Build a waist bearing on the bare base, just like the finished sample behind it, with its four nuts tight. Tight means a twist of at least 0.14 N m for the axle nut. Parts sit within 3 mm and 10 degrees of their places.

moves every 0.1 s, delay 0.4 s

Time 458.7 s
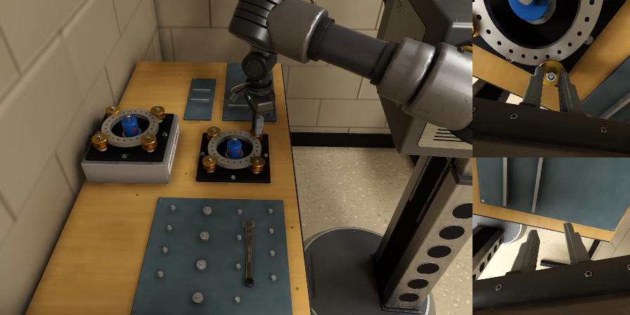C543 R530647532500600499459500591035e569560575 L520672462500600500461500592021e516570410

L501500500500444500500
L500500499500444500500
L499500499500444500500e499507498
Re500499500 L500500500500444500500
L501500500500444500500e501499502
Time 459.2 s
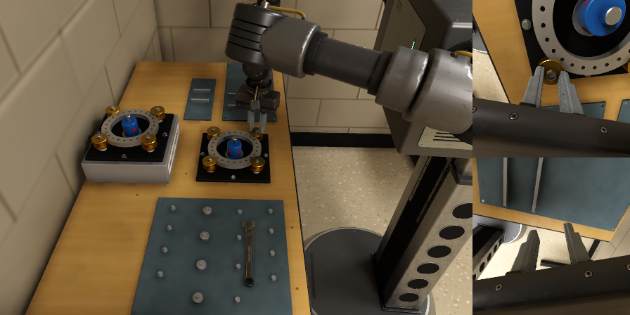C543 R530647532500600499459500591035e569560575 L521673462500600500402500518021e514578407

Re502504500 L501501500500444500500e501498502
L499498501500444501500e501492502
L501501499500444500500
L500498500500444500500e500497501
L500500499500444499500
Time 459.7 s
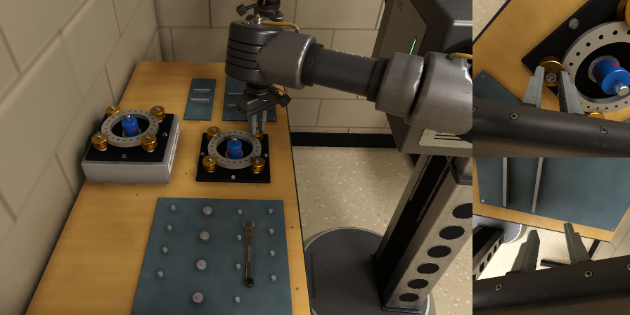C543 R530647532500600499459500591035e569559575 L520672462500600500432500427021e513580406

L500501500500444500500e501498502
Re502504500 L501502499500444500500
L500499500500444500500e501497501
Re501502500 L500500500500444499500e500499500
L499498500500445500500e501494502
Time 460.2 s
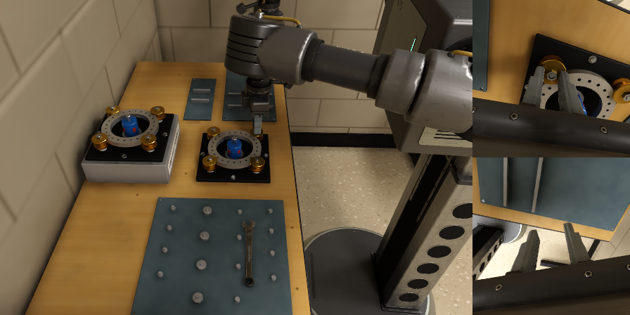C543 R530647532500600500459500591035e569559575 L520673462500600500526500403021e513581406

Re501504500 L501501499500444500500
L500498500500444500500e500498500
L501502500500444500500e501497501
L499498501500445500500e501494502
L501501499500444499500
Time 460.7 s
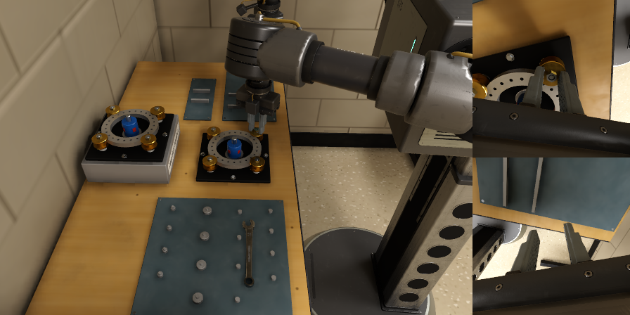C543 R530647532500600499459500591035e569559575 L520672462500600500595500470021e513581406

L499499500500455500500
L501503499500477500500
hold
hold
hold
